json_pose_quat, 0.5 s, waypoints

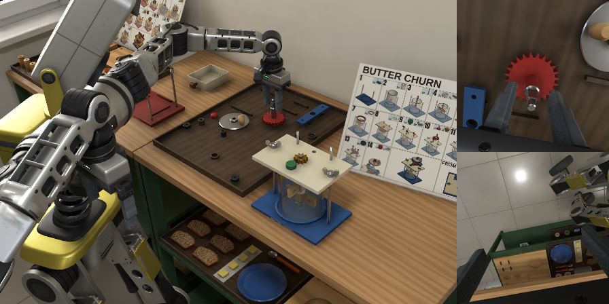R 249 -198 332, 0 0 -100, -91 41 0, 110. L 298 627 82, 0 0 -100, -91 43 1, 37. Base. Camera 756 -806 970, -33 75 -58, 93 35 -7
{"right": {"position": [0.249, -0.198, 0.332], "rotation": [0.001, 0.544, -0.839, 0.001], "gripper": 0.110}, "left": {"position": [0.298, 0.627, 0.082], "rotation": [0.001, 0.536, -0.844, -0.002], "gripper": 0.037}, "base": [0.000, 0.000, 0.000]}

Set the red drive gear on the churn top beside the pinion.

{"left": {"position": [0.297, 0.627, 0.055], "rotation": [0.000, 0.536, -0.844, -0.002]}}
